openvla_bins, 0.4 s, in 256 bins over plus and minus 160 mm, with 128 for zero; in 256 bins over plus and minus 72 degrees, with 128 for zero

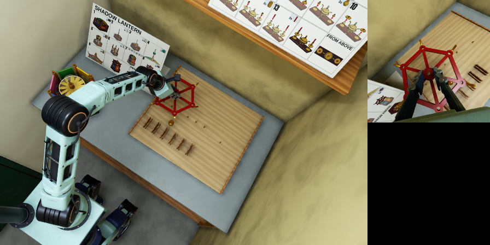R -41 -140 1258, 35 10 93, 45 86 -26, 28. Base. Camera 1321, 12 -33 -93

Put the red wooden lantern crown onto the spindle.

40 115 98 128 128 128 0 128 128 128
